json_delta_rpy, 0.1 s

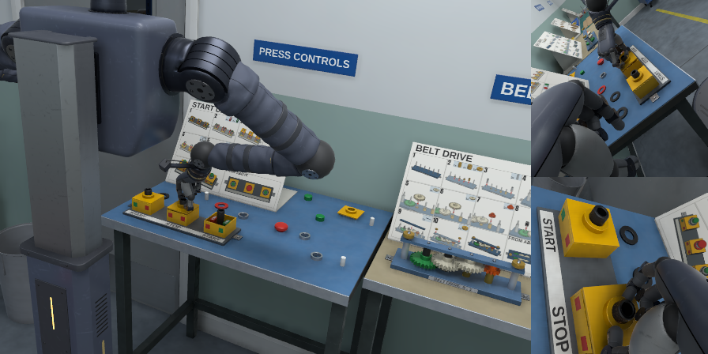R 327 -35 47, -2 -1 -100, 68 74 -2, 17, tips 18 26 106, 17 71 107, 6 44 63, -10 42 56, -22 42 51. L 398 360 171, -5 -26 -97, 16 95 -26, 19, tips 15 -23 125, 15 -70 125, 6 -43 74, -10 -41 66, -22 -39 59. Camera -843 -676 700, 88 30 -38, 36 -93 8

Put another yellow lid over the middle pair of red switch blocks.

{"right": {"position": {"x": 0.2, "y": 0.2, "z": -0.4}, "grip": 0.02}}
